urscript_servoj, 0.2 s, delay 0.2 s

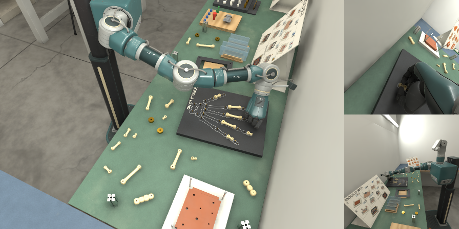R joints 75 23 -68 43 35 -104 115, 690 -315 16, 6 0 -100, -20 -98 -1, 0, tips 18 36 106, 19 57 107, 7 44 68, -10 42 60, -21 41 55. Torso joints 656. Base. Camera 439 -959 877, -10 59 -80, 99 16 -1
servoj([1.3039, 0.4077, -1.1877, 0.7541, 0.6037, -1.8200, 2.0097])
rq_move(255)
set_thumb([0.018, 0.036, 0.106])
set_index([0.019, 0.057, 0.107])
set_middle([0.007, 0.044, 0.068])
set_ring([-0.010, 0.042, 0.060])
set_little([-0.021, 0.041, 0.055])
set_torso([0.656])
set_base([0.000, 0.000, 0.0000])

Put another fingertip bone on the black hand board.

servoj([1.3034, 0.4044, -1.1877, 0.7496, 0.6031, -1.8180, 2.0100])
rq_move(241)
set_thumb([0.018, 0.032, 0.108])
set_index([0.019, 0.061, 0.108])
